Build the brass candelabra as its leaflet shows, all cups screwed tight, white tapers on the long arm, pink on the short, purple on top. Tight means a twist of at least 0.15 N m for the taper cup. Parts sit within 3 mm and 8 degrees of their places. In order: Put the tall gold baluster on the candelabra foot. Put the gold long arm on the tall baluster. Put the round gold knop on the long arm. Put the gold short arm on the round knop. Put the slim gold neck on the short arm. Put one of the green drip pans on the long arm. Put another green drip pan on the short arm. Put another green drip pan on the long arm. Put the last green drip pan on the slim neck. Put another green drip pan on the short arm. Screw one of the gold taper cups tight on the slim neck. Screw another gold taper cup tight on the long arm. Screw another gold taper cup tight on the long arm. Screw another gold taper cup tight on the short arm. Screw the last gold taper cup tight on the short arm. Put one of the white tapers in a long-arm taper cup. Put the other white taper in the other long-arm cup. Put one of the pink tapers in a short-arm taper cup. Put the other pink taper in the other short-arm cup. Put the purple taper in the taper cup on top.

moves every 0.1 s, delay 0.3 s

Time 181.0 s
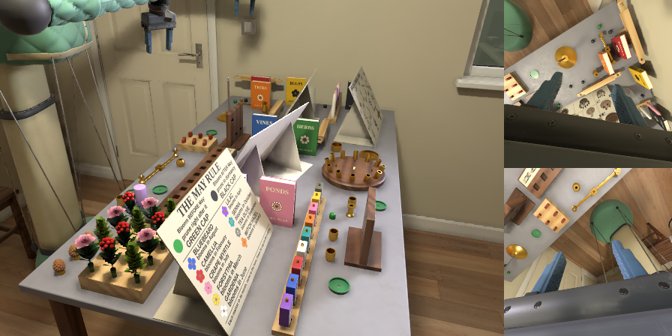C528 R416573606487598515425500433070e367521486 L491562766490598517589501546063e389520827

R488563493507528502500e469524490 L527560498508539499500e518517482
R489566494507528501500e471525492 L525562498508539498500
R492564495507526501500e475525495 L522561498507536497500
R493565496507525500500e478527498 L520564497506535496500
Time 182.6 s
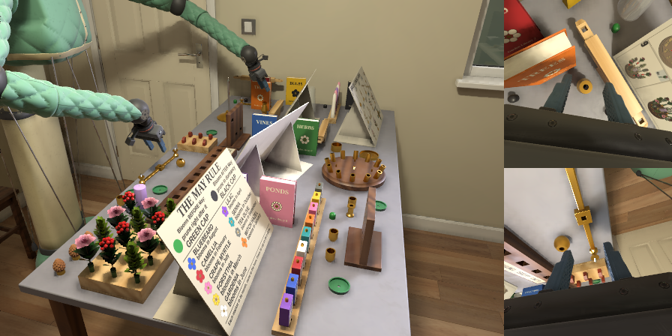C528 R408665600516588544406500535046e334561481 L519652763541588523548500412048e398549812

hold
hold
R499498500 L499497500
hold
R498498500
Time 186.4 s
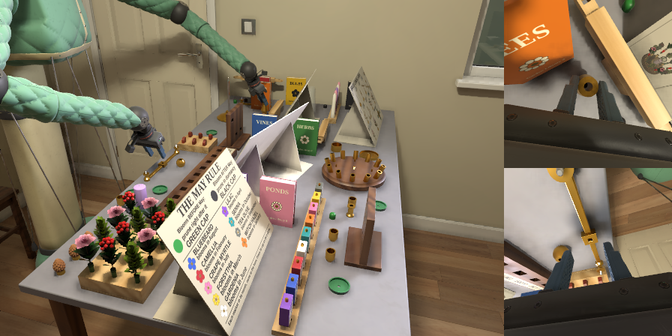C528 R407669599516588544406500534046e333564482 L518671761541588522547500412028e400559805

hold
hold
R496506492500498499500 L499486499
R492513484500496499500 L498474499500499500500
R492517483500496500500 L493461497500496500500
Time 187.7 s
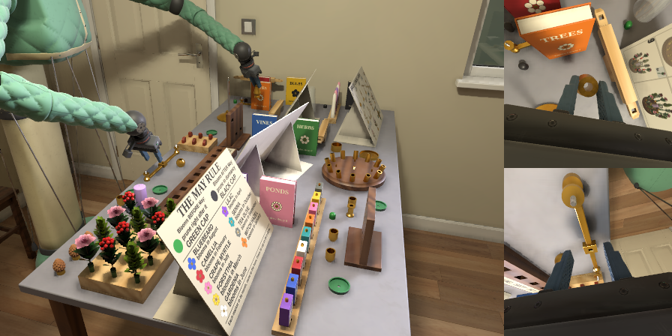C528 R405672593514588545404500528046e331560480 L504640754532588534573500431028e396546815

L457454477500473500500
L459460478500476501500
L463467480500480501500
L468480483501485500500
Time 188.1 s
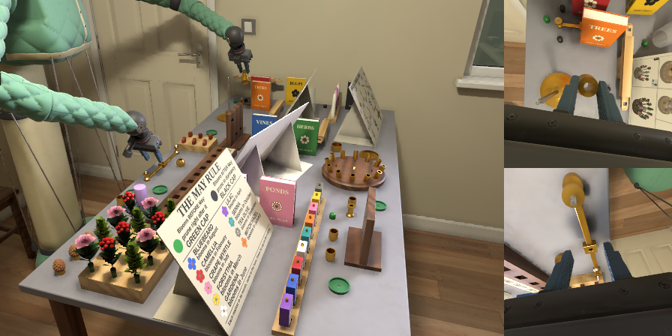C528 R405672593513588545404500528046e331560480 L487620746517588544594499465028e397542816

L473494487501489500500
L481505491500492500500
L490510496500495500500
L496508499500497500500
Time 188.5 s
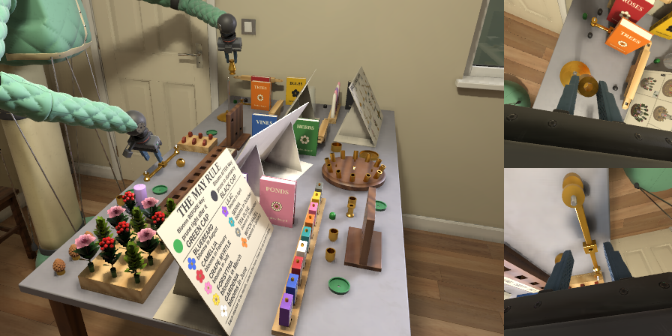C528 R405672593514588545404500528046e331560480 L472609739505588547600500490028e397543815

hold
hold
hold
hold
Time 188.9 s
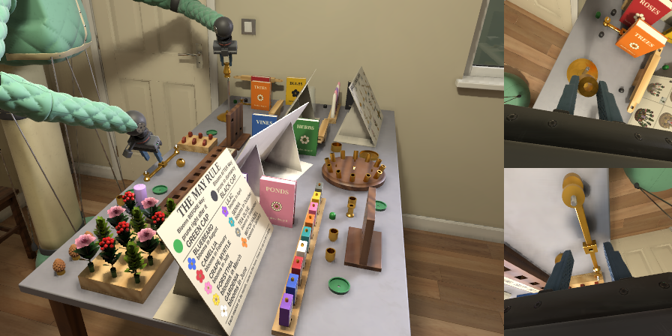C528 R405672593514588545404500528046e331560480 L469613737501588547600500497028e397546814

hold
R502505509500501500500
R505512519
R507518527500501500500
R507519527
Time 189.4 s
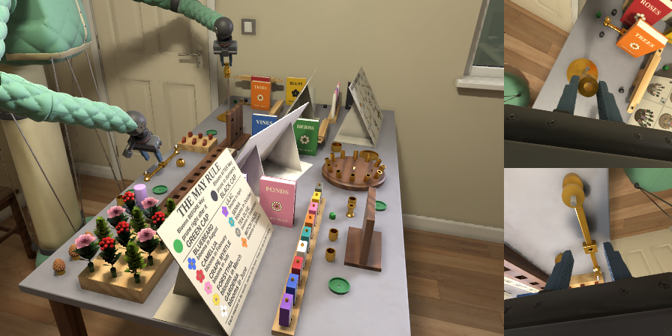C528 R405673594514588545404500529046e332561481 L469613737502588547600500497028e397545814

R505517523500501500500e519520518
R504513516
R502508508
R500506503
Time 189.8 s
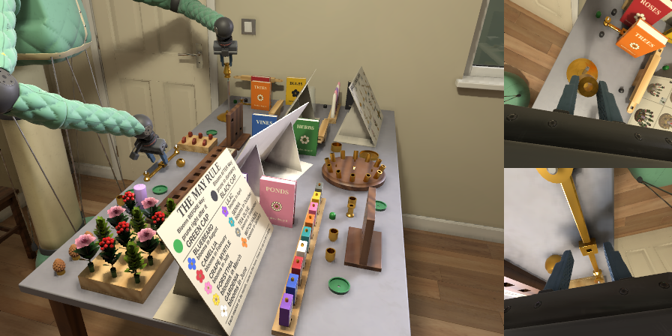C528 R408680603514588545404500529046e337569486 L469613737501588547600500497028e397546814

R499503500
hold
hold
R499499500500500500473
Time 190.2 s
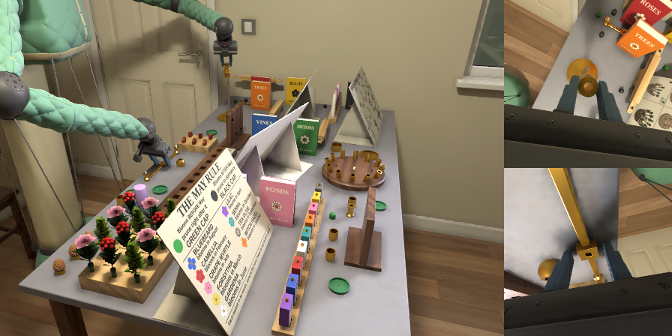C528 R409684606514588545405500530046e340573490 L469613737502588547600500497028e397545814

hold
hold
hold
hold
hold
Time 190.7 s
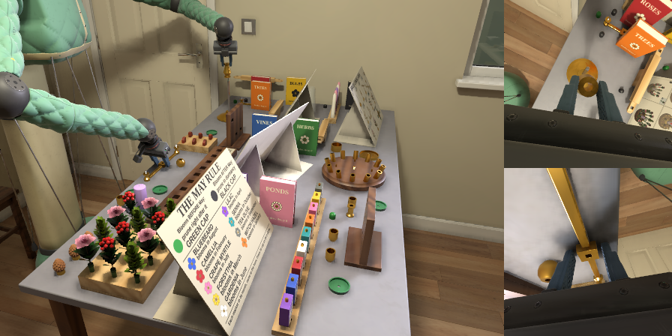C528 R409684606514588545405500530027e340573490 L469613737501588547600500497028e397545814

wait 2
L499498501
L498498503
L498498505
L498498505
L499498505
L499498506
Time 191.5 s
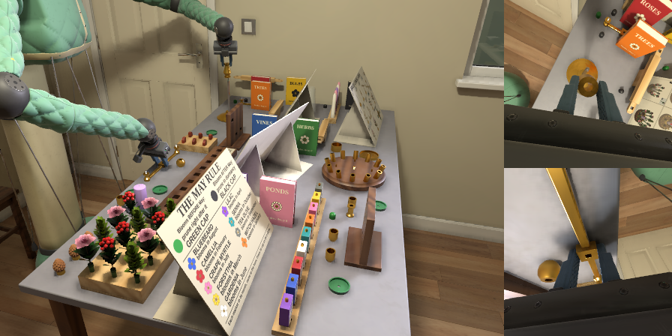C528 R409684606514588545405500530028e340574490 L469613738501588547600500497028e397545815

L499498506
L499497506
L499497505
L499498505
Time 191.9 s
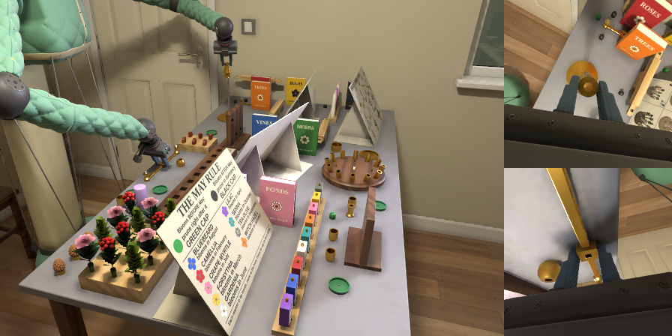C528 R409684606514588545405500530028e340574490 L469613740501588547600500497028e395545816

L499499505
L500498506
L500498506
L499498505e503498498
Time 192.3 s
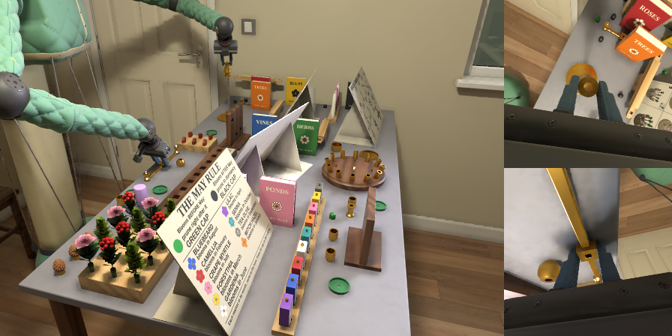C528 R409684606514588545405500530028e340574490 L469613743502588547600500497028e394544818

L498499504e504498497
L499499503
L499500502
L499502501
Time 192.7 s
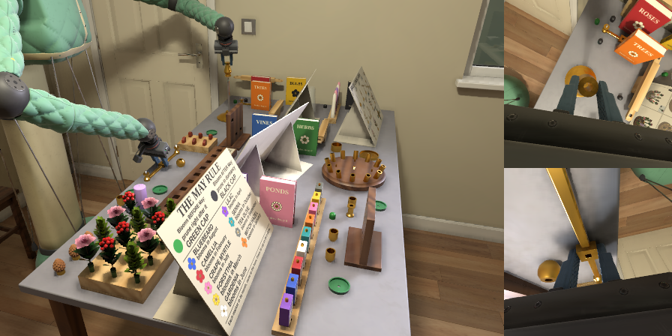C528 R409684606514588545405500530028e340573490 L469614745501588547600500497028e393544819

L499503500
L499503499
L499503499
L499503499
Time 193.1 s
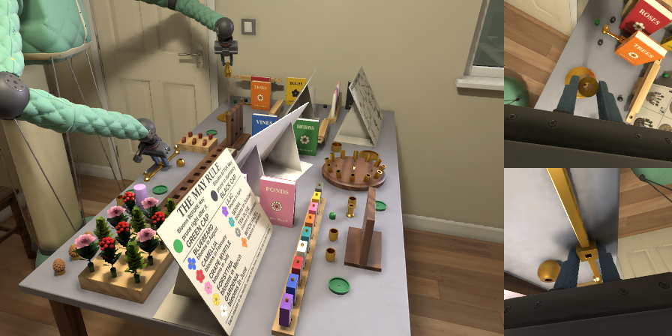C528 R409684606514588545405500530028e340573490 L469615746501588547600500497028e393543819

L498503499
L498503499
L498504499
L498504500
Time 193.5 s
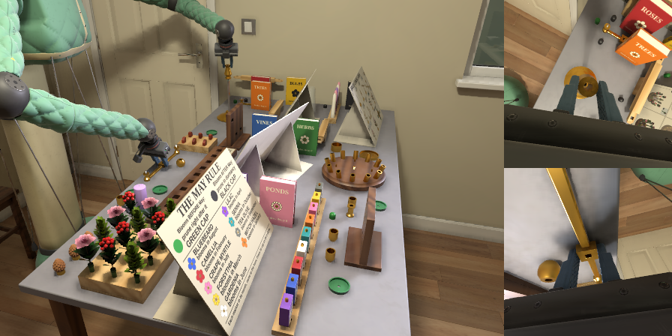C528 R409684606514588545405500530028e340573490 L470617746502588547600500497028e393544819

L498504500
L499503500
L499502499
hold
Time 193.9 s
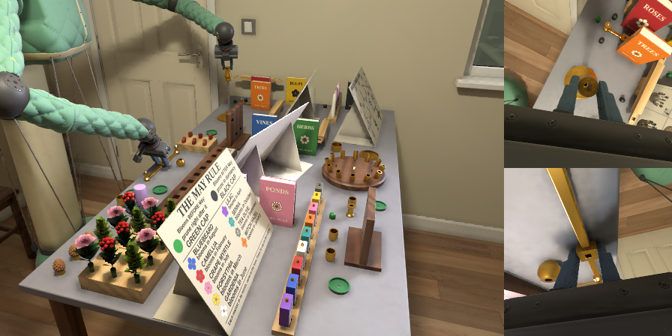C528 R409684606514588545405500530028e340573490 L469620746501588547600500497028e393545819

hold
hold
L499510500
L500523500
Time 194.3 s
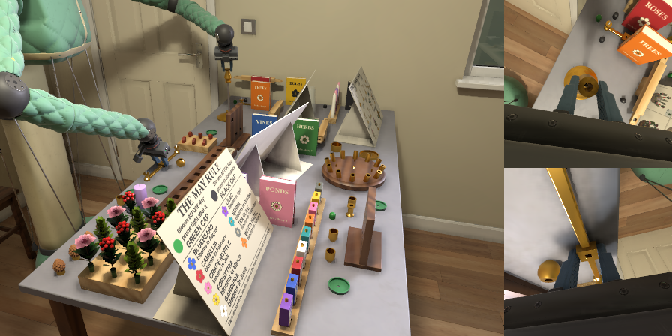C528 R409684606514588545405500530028e340573490 L469622746502588547600500497028e393546818

L500537500
L500543500
L500548500e507520484
L500546499
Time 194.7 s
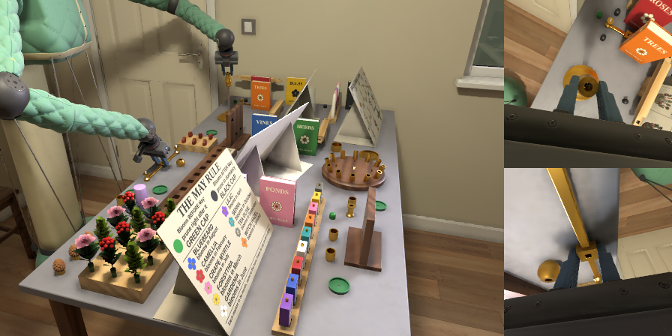C528 R409684606514588545405500530028e340574490 L470631746501588547600500497028e393550816

L499543500
L499539500
L499529501
L498519501
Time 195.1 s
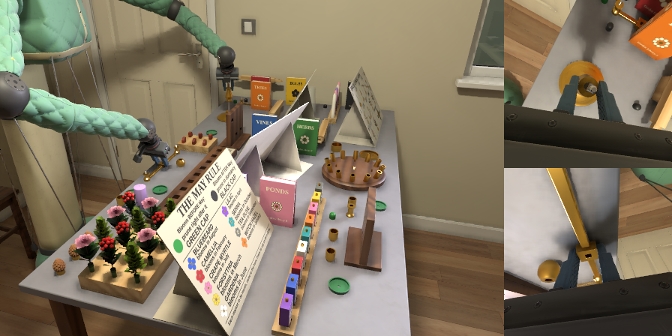C528 R409684606514588545405500530028e340573490 L470649746501588547600500497028e394556813

L499508500
hold
hold
hold
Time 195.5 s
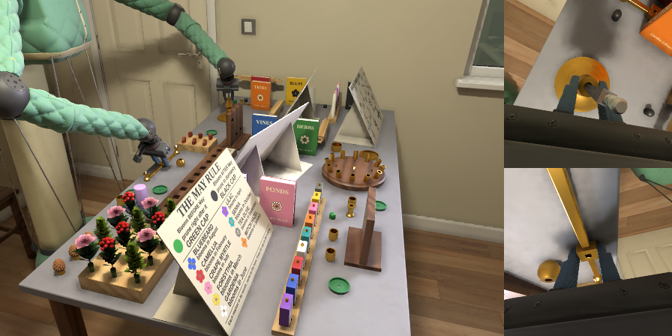C528 R409684606514588545405500530028e340573490 L470661747501588547600500497028e394562810

L499498500500500500515
hold
hold
L498498499
R498493497 L498492500
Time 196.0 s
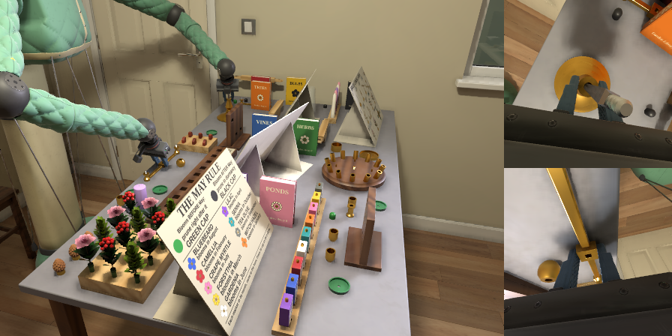C528 R409684606514588545405500530028e340573490 L470661747501588547600500497033e394562809

R497484491 L498480501499499500500
R495477485 L497464504497496500500
R493475479 L495450507494492500500e495479516
R495473487 L493446517491489500500e488474524
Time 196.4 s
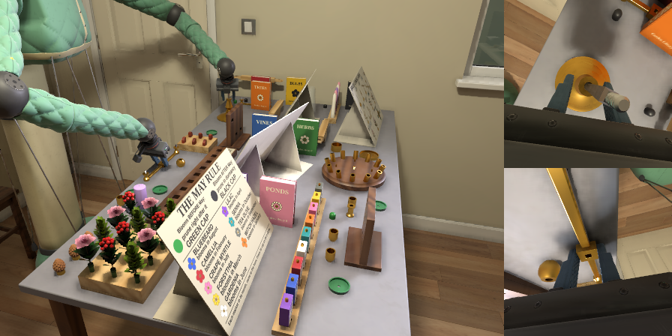C528 R409682605514588545405500530028e339572488 L470658747501589546600500498043e393561811

R502471504 L491452528489487499500
R510468526 L489468541488486498500
R517465541e530506516 L488488551488485498500
R520462550e537509521 L487505558487483498500
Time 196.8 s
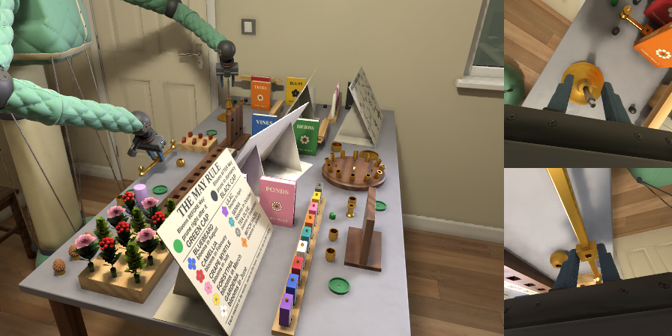C528 R407673600514588545405500530028e335566484 L468640751497592538600500509043e389553818

R521462554e541510525 L487516561486483496500
R521462555e542512529 L487522559487484495500
R521462553e543511531 L487524553489485495500
R520464553501499499500e544510534 L488525546491487495500
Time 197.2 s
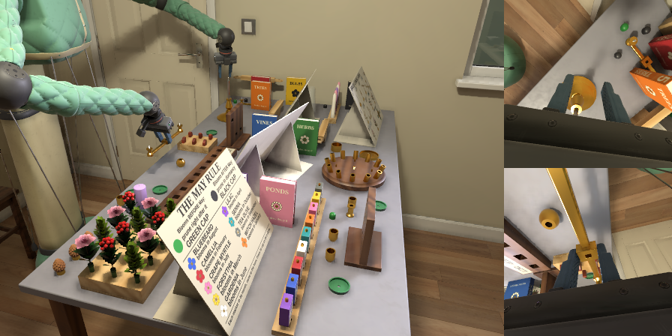C528 R416658620514589544405500530028e349568491 L463639775494598517594500534043e368543836

R521465553e546508538 L490522539494491496500
R521466553e546506541 L493515529496494497500
R520466554e545505544 L494510520497496498500
R520467554e544504546 L495506511
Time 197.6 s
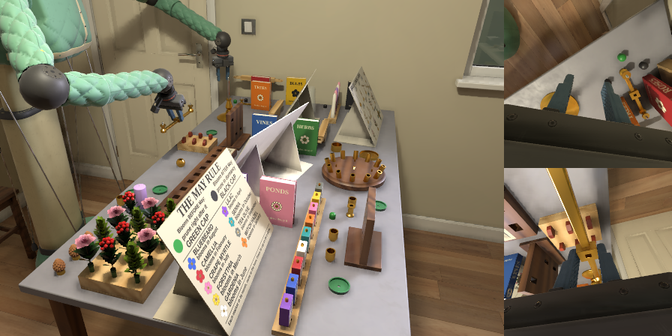C528 R425643642514588545404500529028e366572504 L459649796498600503586500551043e356539843

R520468555e544502549 L497501505500499499500
R521467555e543499551
R520465553e540496551
R519465553e538493552 L499497498500500500500
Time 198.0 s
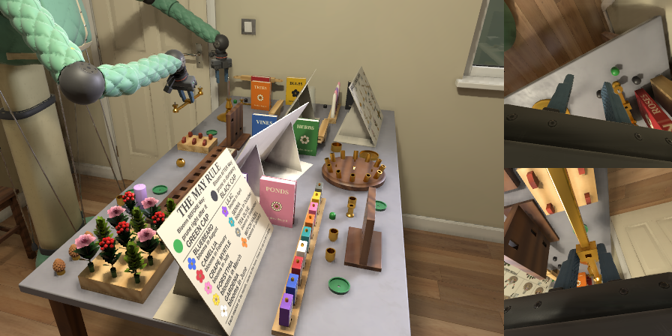C528 R433632662514588545404500529028e379574517 L457653802500600500584500554043e353538844

R519467553
R520467554
R521467556
R522471557501499499500
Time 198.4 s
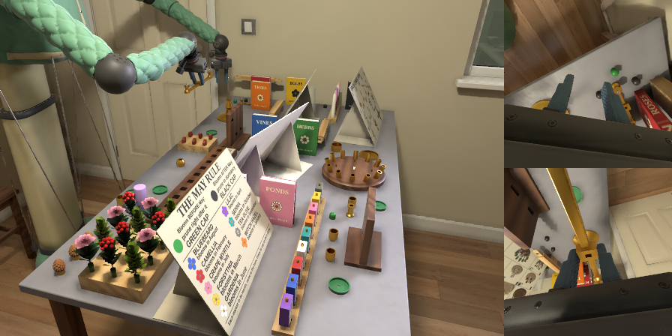C528 R442620685514588545404500529028e396572537 L457653802500600500584500554043e353537844

R523474558
R524481559
R524492558
R521506553
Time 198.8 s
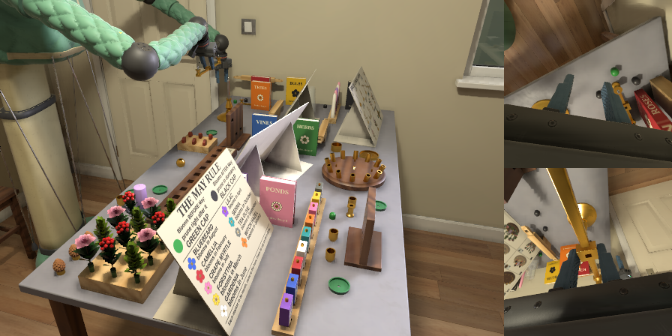C528 R452608710514588545404500528028e409568560 L457653802500600500584500554043e353537844

R515520542
R510531528
R505535515
R502531505
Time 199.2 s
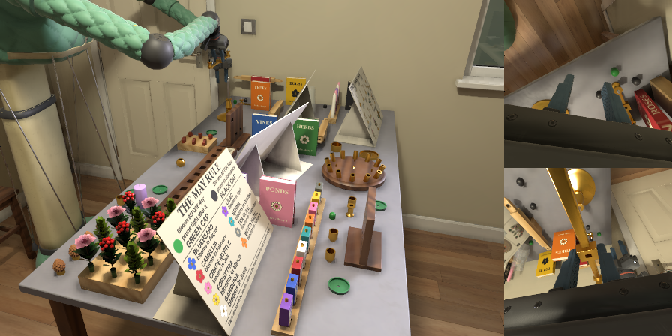C528 R462608734514588545404500528028e416565585 L457653802500600500584500554043e353537844

R500524500
R499514498
R498505498500500500500
R498500499
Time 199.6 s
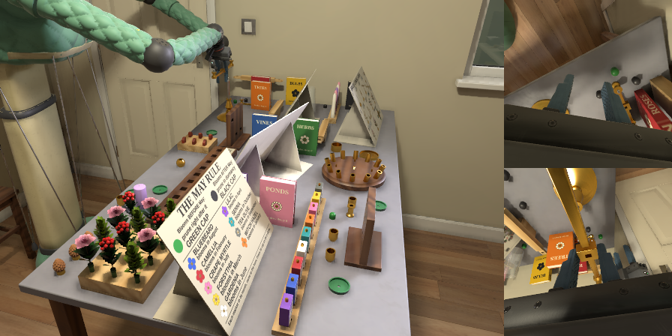C528 R465623740514588546404501528028e414572595 L457653802500600500584500554043e353537844

hold
hold
hold
hold
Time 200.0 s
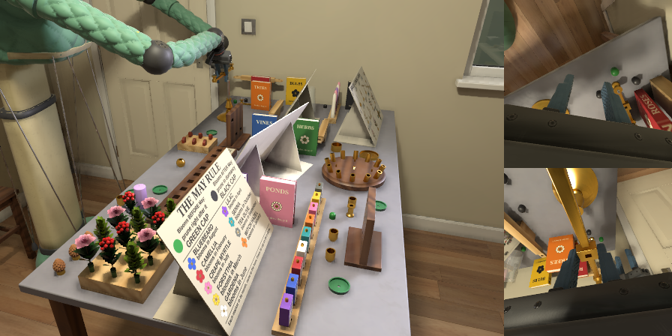C528 R465625741514588545404500528028e413572596 L457653802500600500584500554043e353537844

R498496497 L498497498
R498496497
hold
hold
hold
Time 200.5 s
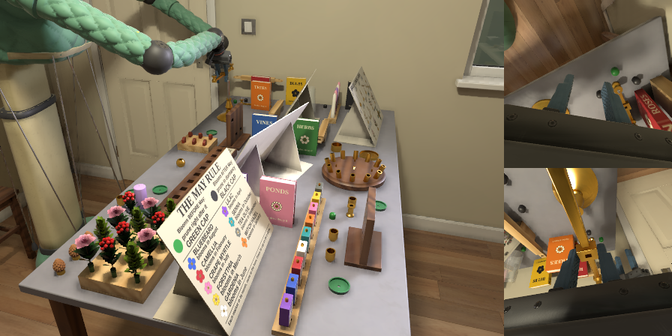C528 R465625740514588545404500528028e413572595 L457653802500600500584500554043e353537844

R500497500
R502498502
R503498503
R503498503
R503498503
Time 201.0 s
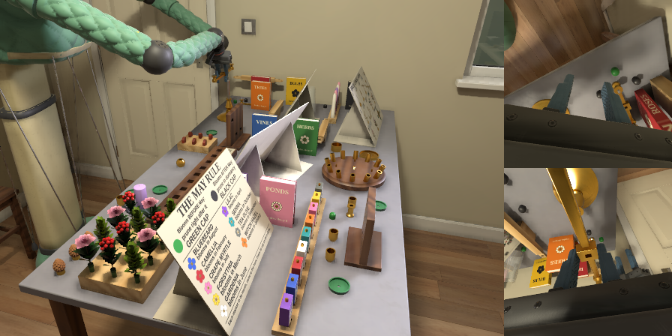C528 R465625740514588545404500528028e413572595 L457653802500600500584500554043e353537844

R502498503
R502498502
R502498502
R503497502
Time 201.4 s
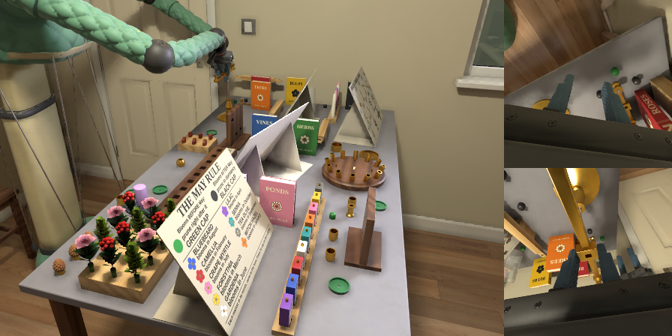C528 R467626743514588545404500528028e414572598 L457653802500600500584500554043e353537844

R503497503
R503498503
R502500503
R501501501
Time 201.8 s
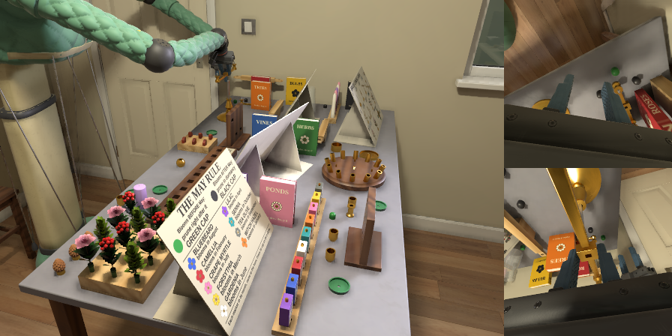C528 R469626744514588545404500528028e414572600 L457653802500600500584500554043e353537844

R501501500
R500501499
R499502499
R499503499
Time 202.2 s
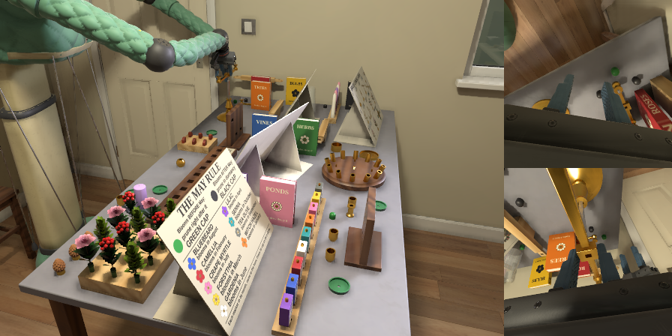C528 R470627745514588545404500528028e414572602 L457653802500600500584500554043e353537844

R499503499
R498503498
R498503498
R498502498
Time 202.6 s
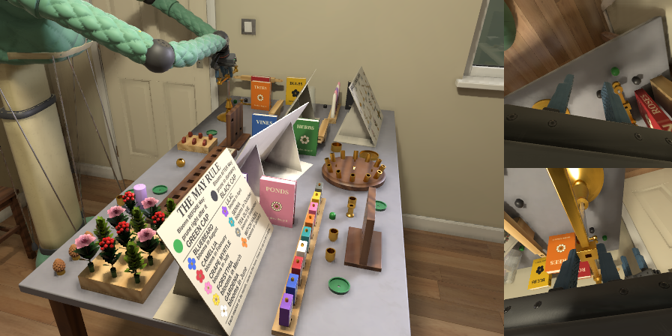C528 R470629745514588545404500528028e413573603 L457653801500600500584500554043e353537844

R499502499
R499502499
R498503499
R498502499
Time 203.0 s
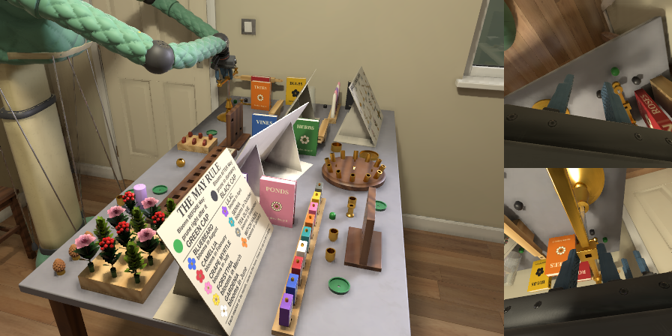C528 R470632745514588545404500528028e413574603 L457653802500600500584500554043e353537844

R498502499
hold
hold
hold
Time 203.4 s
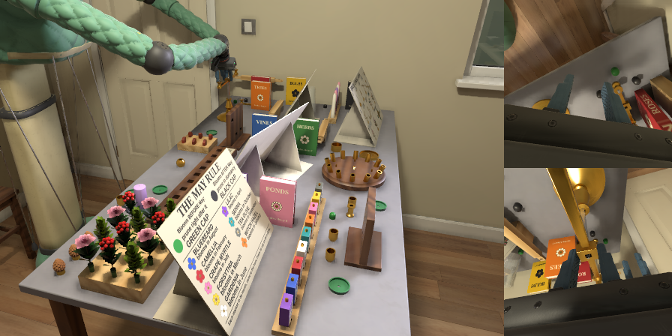C528 R470634745514588545404500528028e412575603 L457653802500600500584500554043e353537844

hold
R499510498
R500524498
R500535498
R500538498
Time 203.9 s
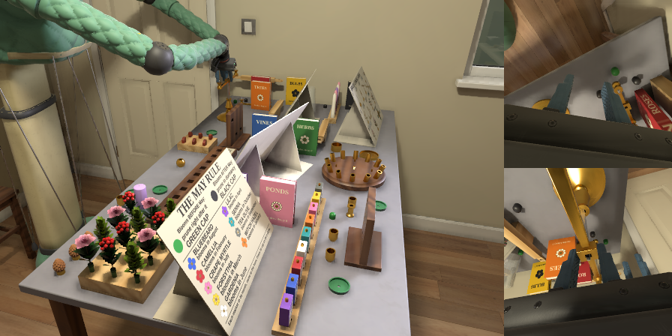C528 R470636745514588545404500528028e412576603 L457653802500600500584500554043e353537844

R500532499
R499524499
R499515498
R499510499500500500515
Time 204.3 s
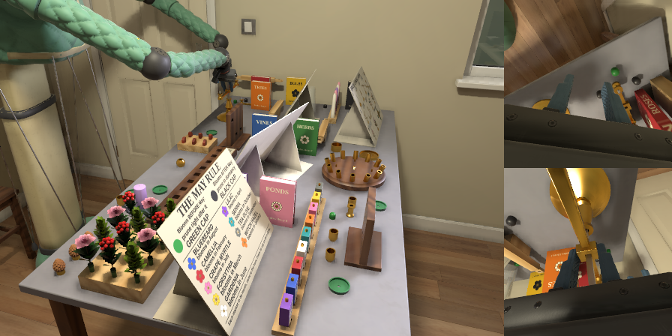C528 R471651745513588546404500528028e408582607 L457653802500600500584500554043e353537844

hold
hold
hold
R498496499 L501499499500499500500
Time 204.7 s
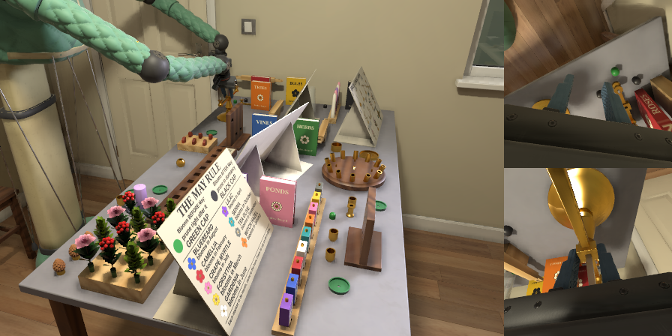C528 R471657745513588545404500528031e406584608 L457653801500600500584500554043e353537844

R498486498500499500500 L511502499500494500500
R497474495500497500500 L525505500500486500500
R494464483500492500500 L540509500500475500500
R489462469500487500500 L547513500500468500500
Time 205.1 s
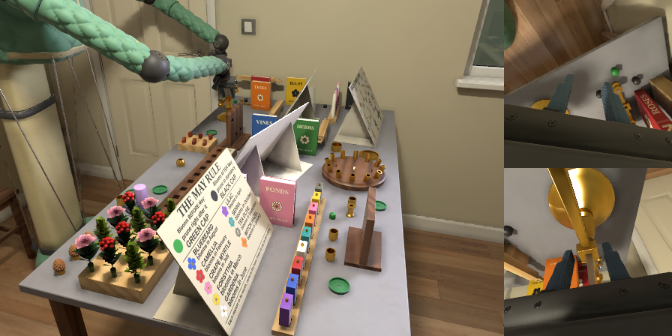C528 R471656745513588545404500528043e406584608 L458653801500600500583500555043e353537844

R485467454500483500500 L544516500500468500500
R480473443500480500500 L537517501501472499500
R478482437500477500500 L523516501501481499500
R477488436500475501512 L511513501501489499500e521517482
